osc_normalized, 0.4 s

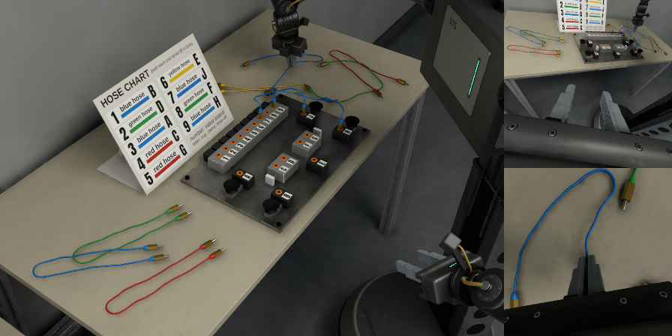R 334 -709 35, -20 -23 -95, -76 65 0, 3. L 385 436 329, 30 -81 -50, -94 -34 0, 40. Base. Camera 825 1119 1232, -14 -73 -67, -98 18 1

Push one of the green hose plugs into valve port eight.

[-0.021, -0.057, 0.001, -0.006, 0.002, 0.000, 1.00, 0.000, 0.000, 0.000, 0.000, 0.000, 0.000, 0.26, 0.000, 0.000, 0.000]
